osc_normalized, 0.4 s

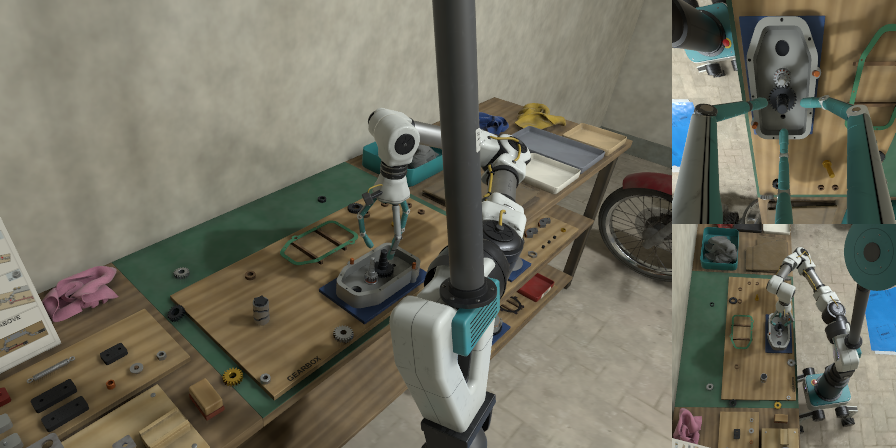R 357 -269 119, 0 0 -100, 78 -63 0, 57, tips 0 -35 199, 30 18 199, -30 17 199. Base. Camera -138 632 872, 48 -67 -56, -80 -60 3

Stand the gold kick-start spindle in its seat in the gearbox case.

[0.146, -0.354, 0.039, 0.004, 0.004, -0.182, 0.49, 0.000, 0.015, 0.001, -0.014, -0.009, 0.001, 0.017, -0.007, 0.001, 0.000, 0.000, 0.000]
